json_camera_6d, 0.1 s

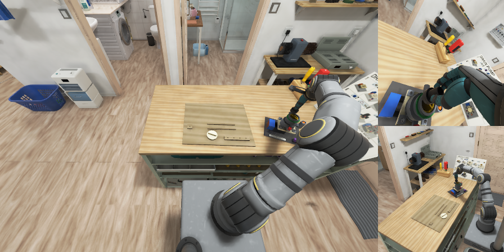R 555 -101 674, 0 60 80, 74 -54 40, 14, tips 13 25 104, 20 50 105, 5 52 105. Base. Head 0 53. Camera 675, 0 -60 -80
{"arm": {"position": [0.555, -0.101, 0.674], "rotation": [-0.670, -0.591, 0.450, 0.743, -0.536, 0.401], "gripper": 0.014, "thumb": [0.013, 0.025, 0.104], "index": [0.020, 0.050, 0.105], "middle": [0.005, 0.052, 0.105]}, "base": [0.000, 0.000, 0.000], "head": [-0.001, 0.924]}

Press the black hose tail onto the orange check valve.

{"arm": {"position": [0.600, -0.084, 0.661], "rotation": [-0.619, -0.622, 0.479, 0.785, -0.500, 0.365], "gripper": 0.000, "thumb": [0.015, 0.044, 0.097], "index": [0.018, 0.040, 0.102], "middle": [0.004, 0.043, 0.101]}, "base": [0.000, 0.000, 0.000], "head": [0.001, 0.924]}
